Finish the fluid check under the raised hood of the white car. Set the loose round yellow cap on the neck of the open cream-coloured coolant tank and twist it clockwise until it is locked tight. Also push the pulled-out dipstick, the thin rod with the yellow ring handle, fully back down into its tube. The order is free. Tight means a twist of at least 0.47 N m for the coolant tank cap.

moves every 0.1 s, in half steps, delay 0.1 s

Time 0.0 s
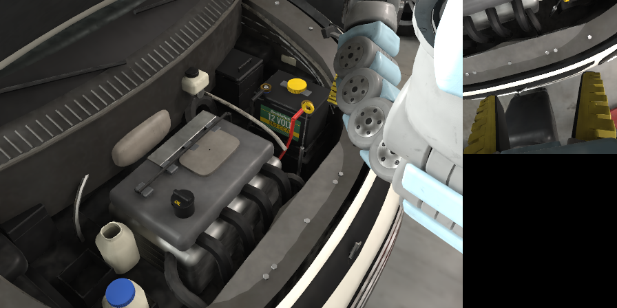C547 R569666453500600500559500581092e558609398

hold
B500495500
B500482500
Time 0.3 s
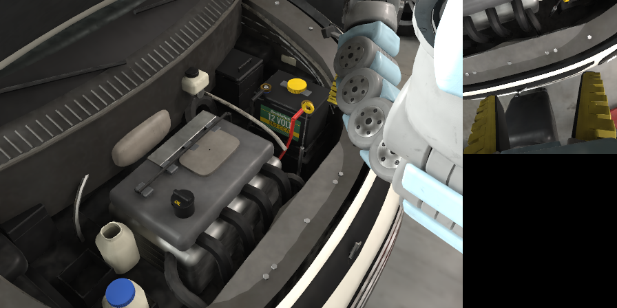C547 R570666453500600500559500581092e559609398

B500466501
B500456501
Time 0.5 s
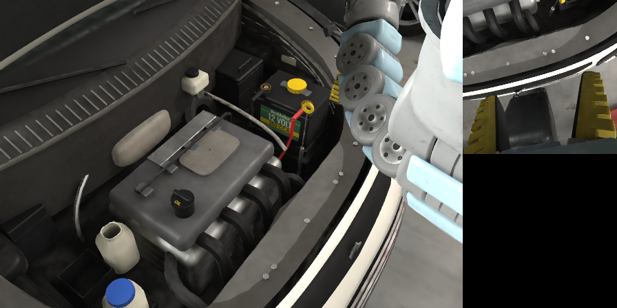C547 R574666458500600500559500581092e563609403

B500456501
B500464501
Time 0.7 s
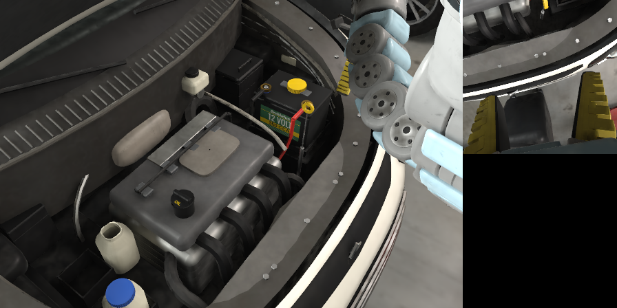C547 R578666465500600500559500581092e566609408

B500479501
hold
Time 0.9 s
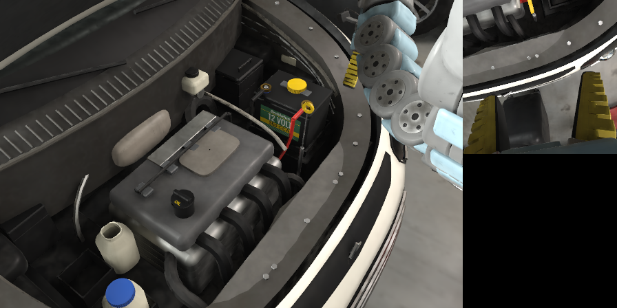C547 R583665472500600500559500581092e572609416

hold
hold
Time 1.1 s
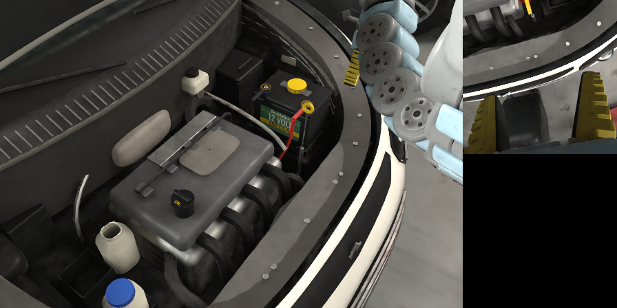C547 R582666471500600500559500581092e571609416

hold
hold
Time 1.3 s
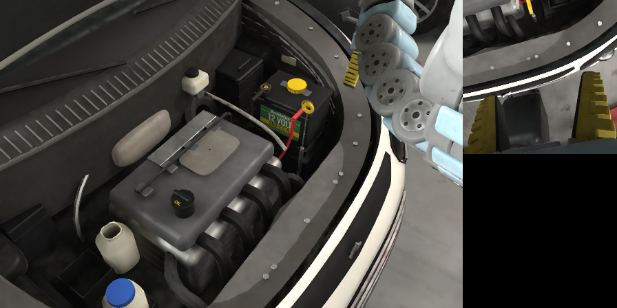C547 R582666471500600500559500581092e571609416

hold
R483498516500484500460
R465494534500468500460
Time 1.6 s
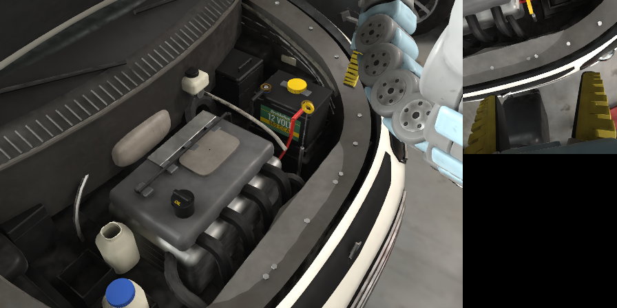C547 R582666471500600500557500582092e572608417

R451488547500458500460
R442484551502450501460
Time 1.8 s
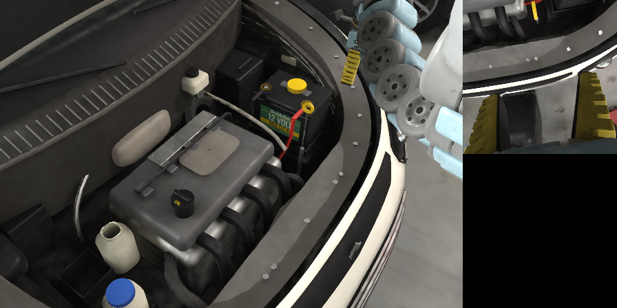C547 R577665476500600500545500589073e574606421

R438486551502448501460
R434492549502446501460
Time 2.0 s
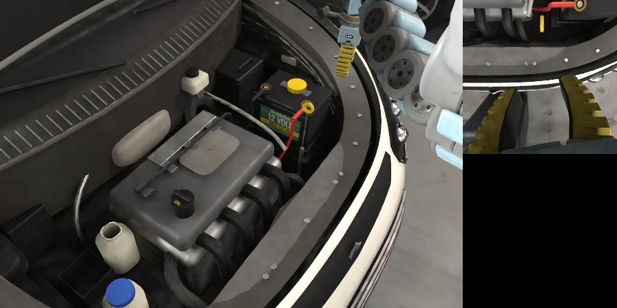C547 R570664481501600499527500596036e574601426

R438492547502450501473
R446492540502458501500
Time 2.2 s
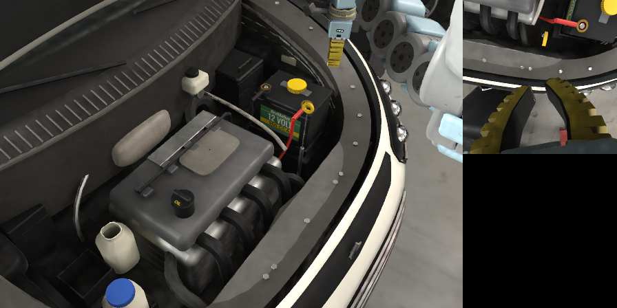C547 R563663486501600499507501600000e573596432

R461492527502472501500
R479494514502488501500
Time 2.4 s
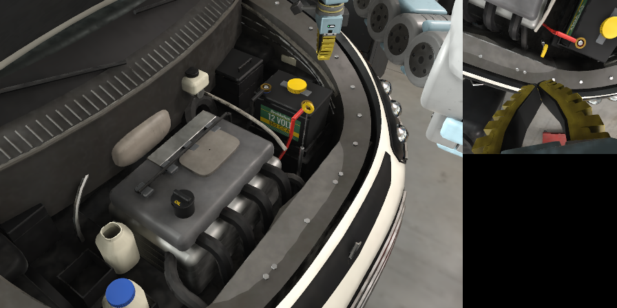C547 R558662490501600499493501600000e570592436

R496498503502496501500
hold
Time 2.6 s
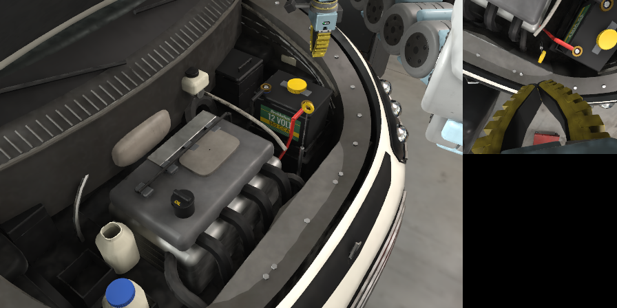C547 R556662491500600500490500599000e570592436

hold
hold
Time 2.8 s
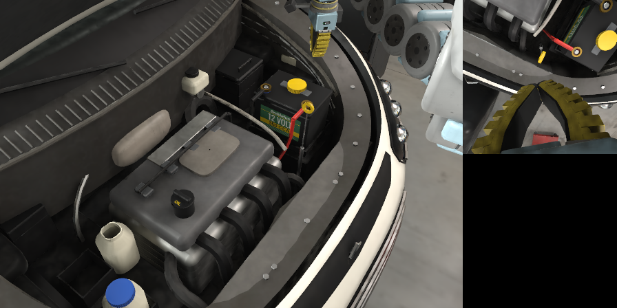C547 R557662491500600500490500599000e570592436

R500506500e500506500
R500514500e500514500
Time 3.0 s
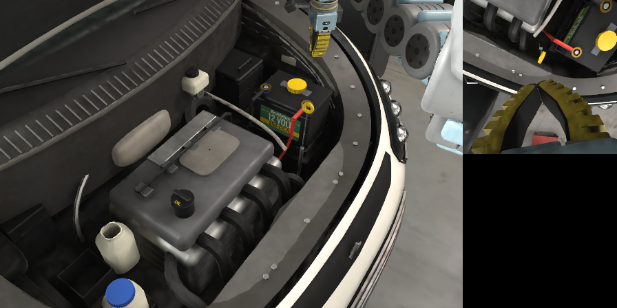C547 R557662491500600500490500599000e570592436

R498520499e498522499
R500526500e500528500
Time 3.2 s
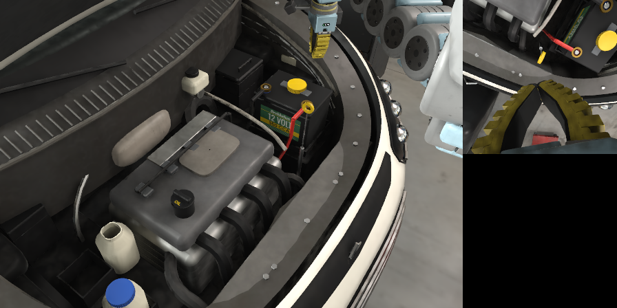C547 R557664491500600500490500599000e570595435

R500534500e500534500
R500542500e500540500
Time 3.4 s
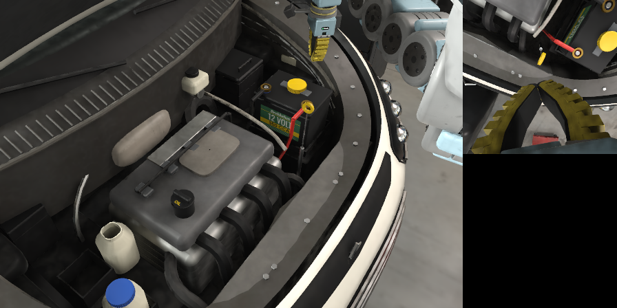C547 R557667491500600500490500599000e570598436

R500548500e500544500
R501552498e500546500
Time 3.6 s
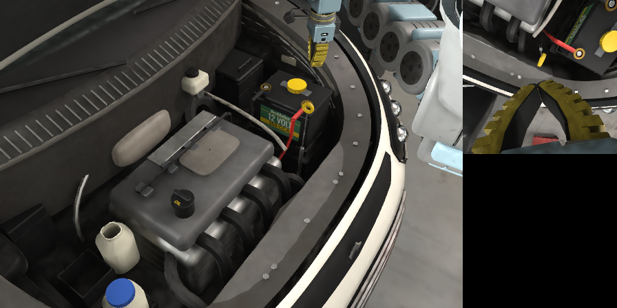C547 R557673491500600500490500599000e570603436

R500540500e500538500
R499536502e500536500
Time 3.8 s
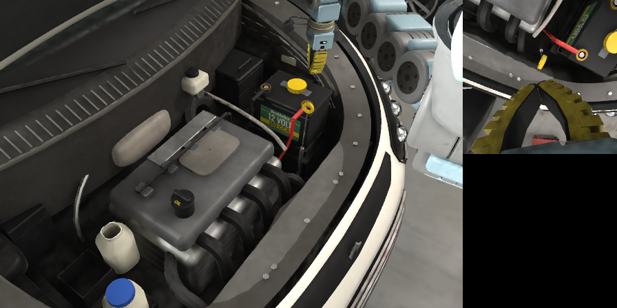C547 R557678491500600500490500599000e570608436

R501536503e500538500
R500536500e500538500
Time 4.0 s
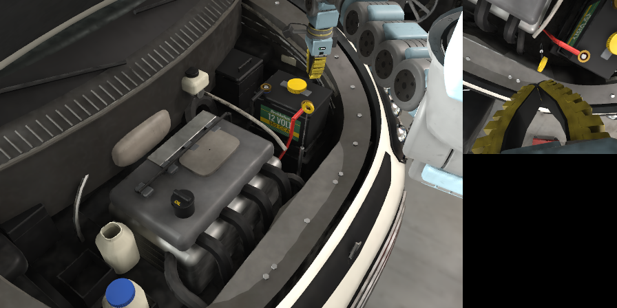C547 R557682491500600500490500599000e570612436

R500536500e500538500
R500534500e500536500
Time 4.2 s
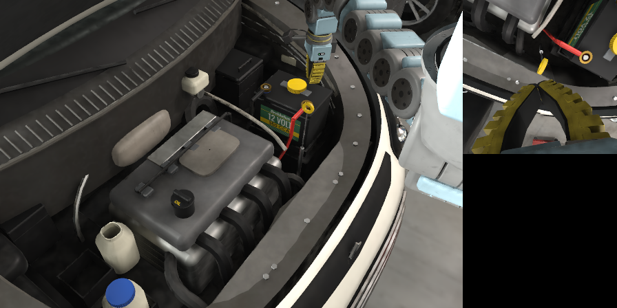C547 R557685491500600500490500599000e570614436

R500538500e500538500
R500542500e500540500
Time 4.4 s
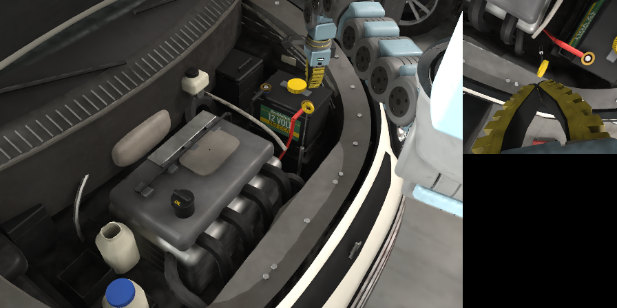C547 R556690491500600500490500599000e570620436

R501538498e502538501
R500538500e500538500
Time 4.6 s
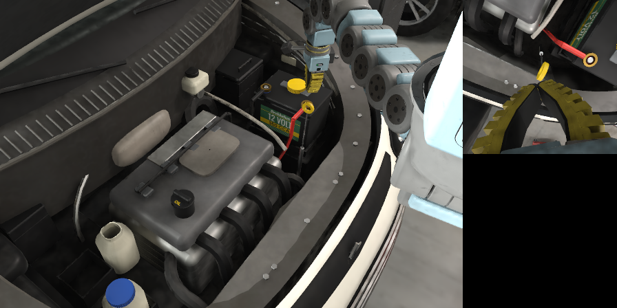C547 R557694491500600500490500599000e570623436

R500536500e501536503
R500536500e502534501
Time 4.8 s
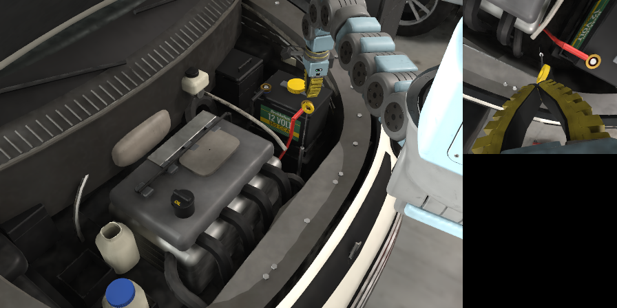C547 R557699491500600500490500599000e570629436

R502536501e502538501
R500540500e499542502
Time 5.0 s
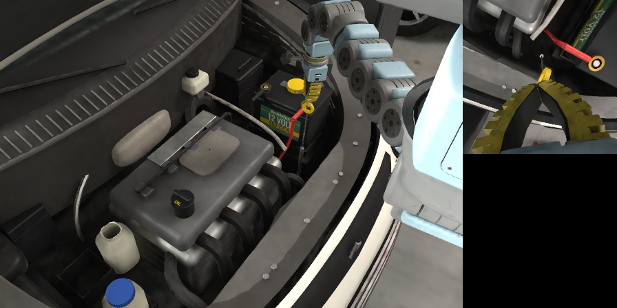C547 R557703491500600500490500599000e570633436

R498534499e500536500
R500536500e500536500
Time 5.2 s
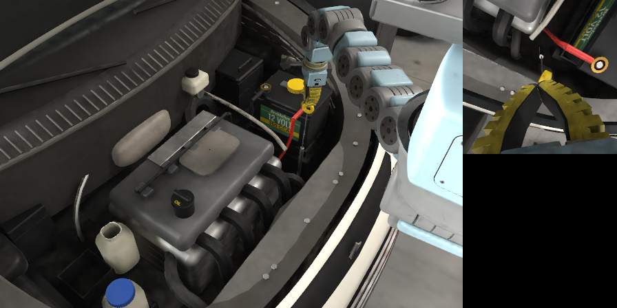C547 R557706491500600500490500599000e570635436

R500536500e501536503
R500540500e499540502
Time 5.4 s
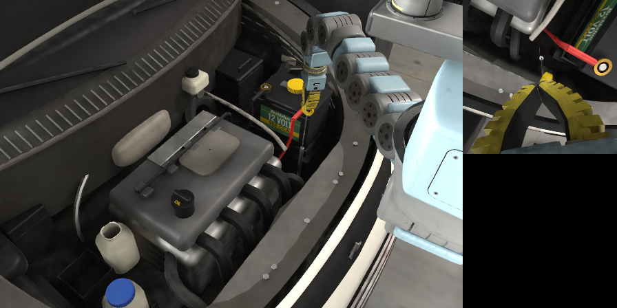C547 R557711491500600500490500599000e570641436

R500538500e500538500
R500540500e500538500
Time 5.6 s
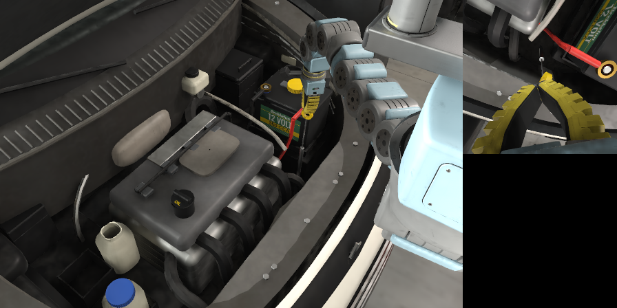C547 R557714491500600500490500599000e570643436

R500536500e500536500
R500538500e500538500
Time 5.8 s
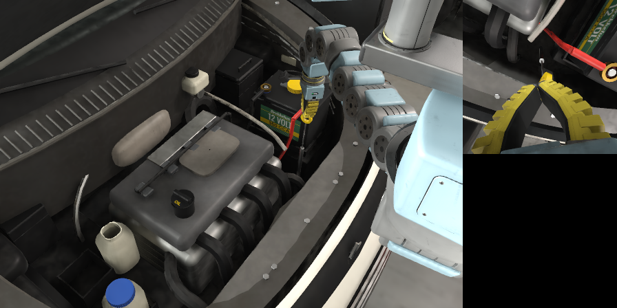C547 R557719491500600500490500599000e570649436

R500538500e500538500
R500538500e500538500
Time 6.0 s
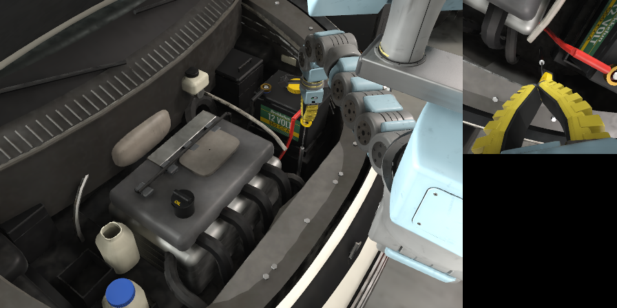C547 R557722491500600500490500599000e570651436

R500538500e500538500
R501540498e503538499
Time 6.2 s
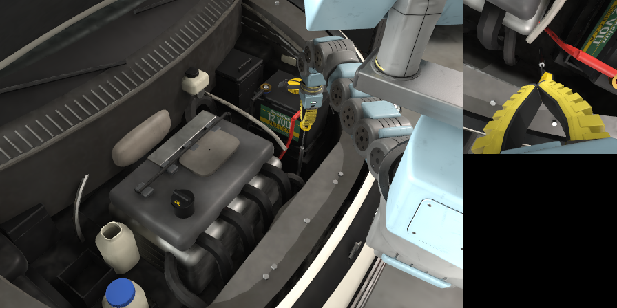C547 R557726491500600500490500599000e570655436

R501540498e502542501
R500542500e499542502
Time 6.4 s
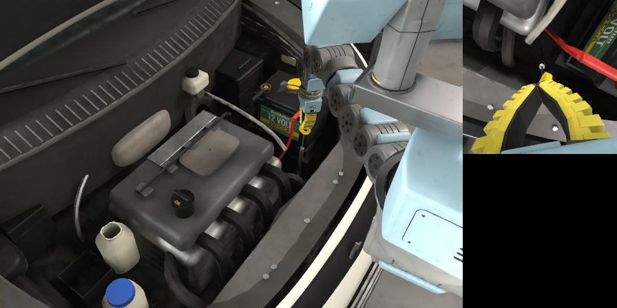C547 R557732491500600500490500599000e570662435

R500540500e500538500
R500538500e500538500
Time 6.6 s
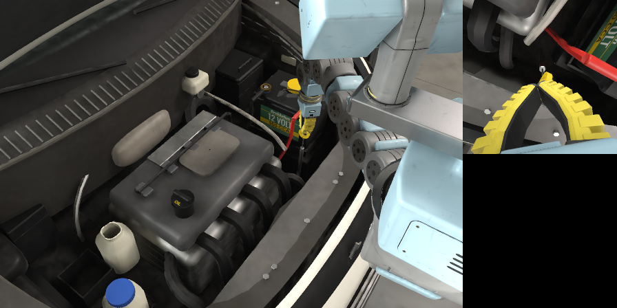C547 R557736491500600500490500599000e570666436

R500538500e500538500
R500536500e500538500
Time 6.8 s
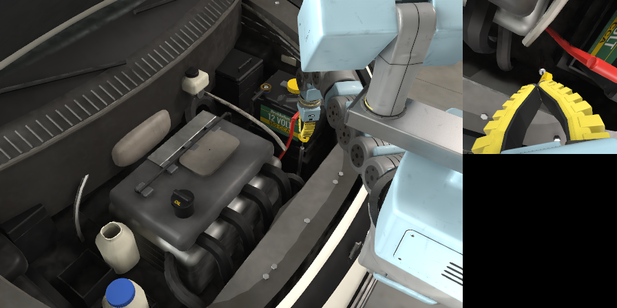C547 R557739491500600500490500599000e570668436

R500532500e500536500
R500526500e500530500
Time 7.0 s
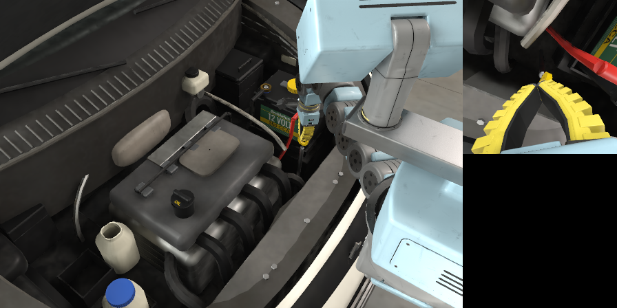C547 R557744491500600500490500599000e570674435

R500522500e500522500
R499524497
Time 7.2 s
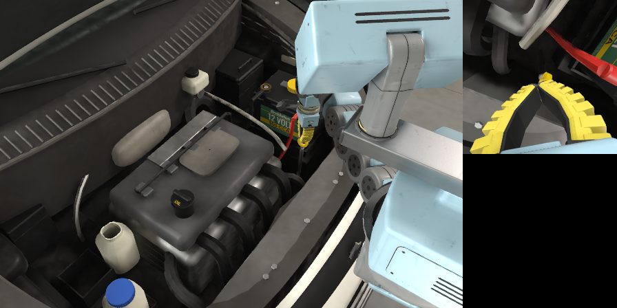C547 R557744491500600500490500599000e570676435

R499522497
hold
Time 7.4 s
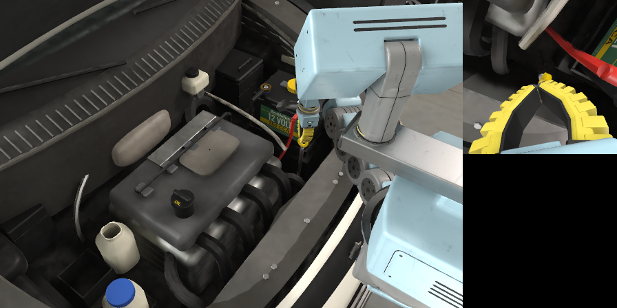C547 R557745491500600501490499599000e570676435

hold
R498504499e504484506
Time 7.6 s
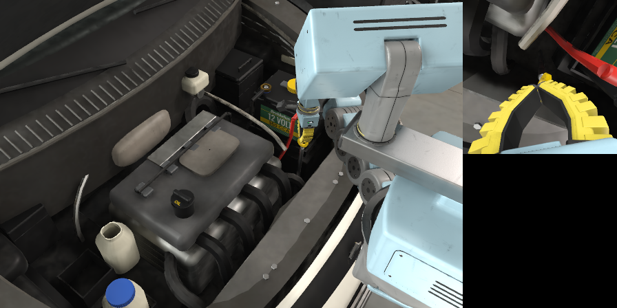C547 R557745491500600501490499599000e570676435

R500486500e511460510
R500456500e509454505
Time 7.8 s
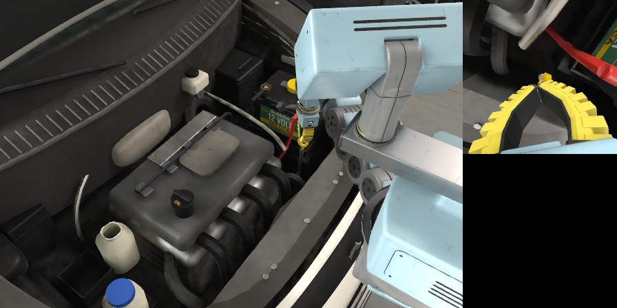C547 R557744491500600500490500599000e571672436

R496426503500500500540
R478418504499500502540
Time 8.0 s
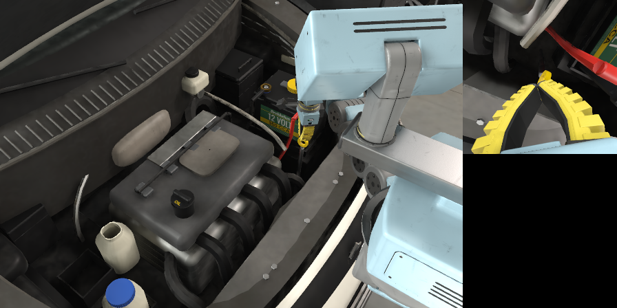C547 R557740491500600501490499599000e571670436

R456420507499500502540
R435430505498500499540
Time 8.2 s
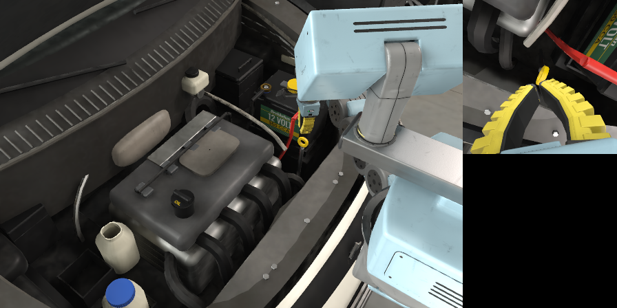C547 R554729492500600501490499599021e569662437

R419444501498500499540
R411452503498500499540
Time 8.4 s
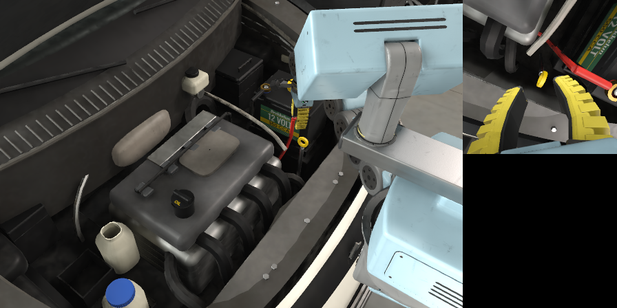C547 R546722492500600501490499599059e562658438

R415460503498500499523
R428468504e444446507
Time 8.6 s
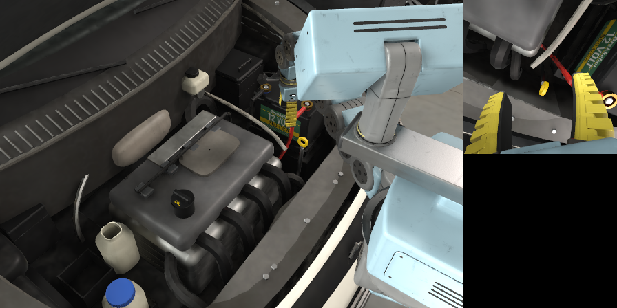C547 R536717492500600500490500599091e555653439

R445476501e455450504
R471488499
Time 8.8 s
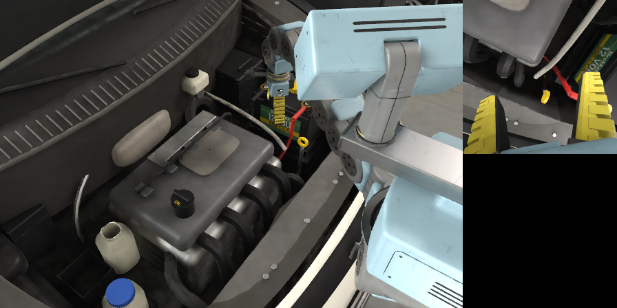C547 R529714493500600500490500599092e550647440

hold
hold
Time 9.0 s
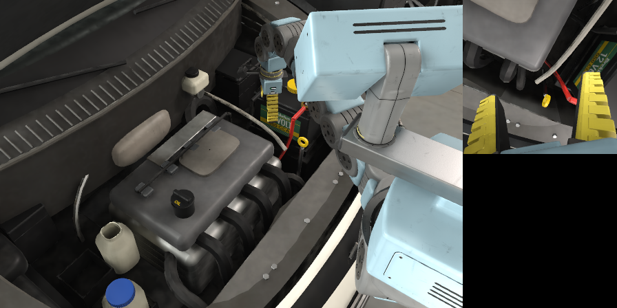C547 R526712492500600500490500599092e548646440

hold
hold
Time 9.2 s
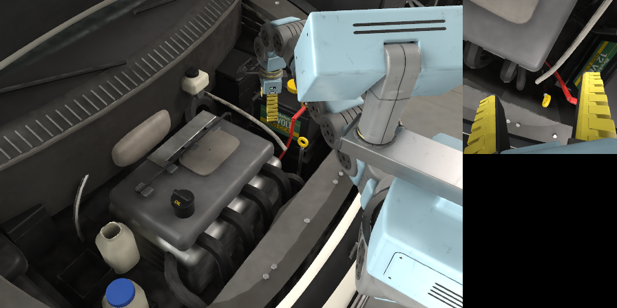C547 R526713492500600500490500599092e549646440

R500500500 B500494500
B500484500
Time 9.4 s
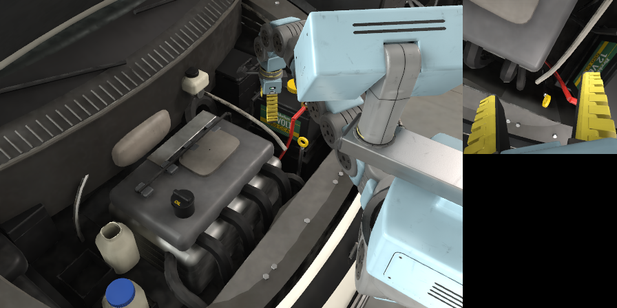C547 R526713492500600500490500599092e549646441

B500472500
B500461500
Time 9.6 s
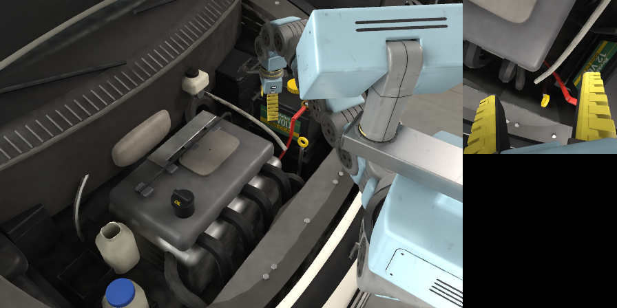C547 R529713496500600500490500599092e552646445

B499452500
B499445501
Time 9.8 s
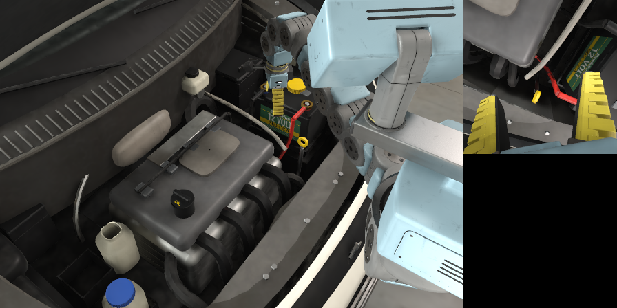C547 R534713503500600500490500599092e558646453

B500440501
B500437500
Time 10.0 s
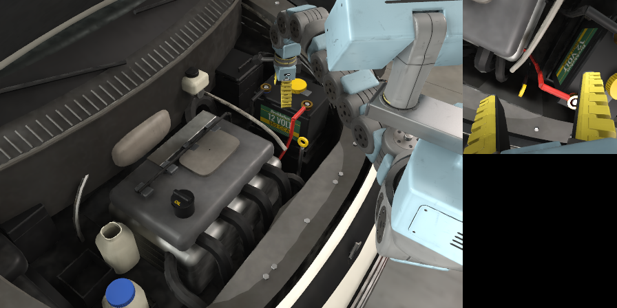C547 R542713513500600500490500599092e566646464

B500435500
B500436501
